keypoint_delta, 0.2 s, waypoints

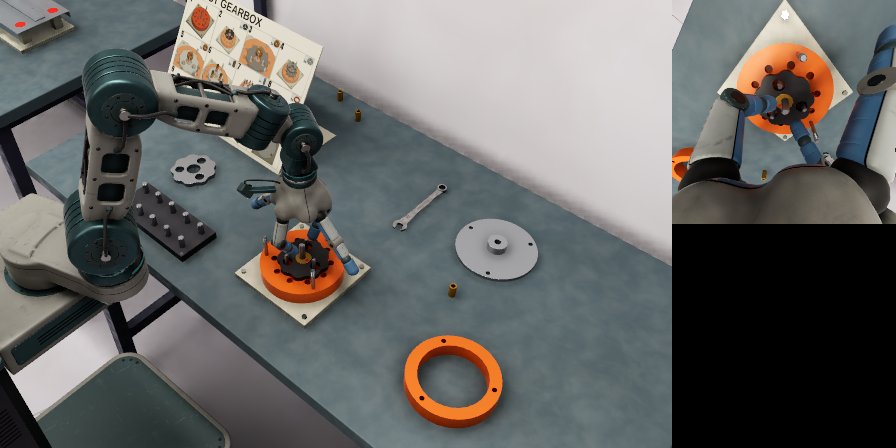R -59 1007 926, 0 100 0, 67 0 74, 33, tips 0 -26 157, 124 0 138, 0 26 158, -124 0 138. Base. Camera 1966, 0 72 69, 100 0 0

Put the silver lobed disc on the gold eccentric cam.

R500474500500500500500500500t500500500i500500500m500500500r500500501
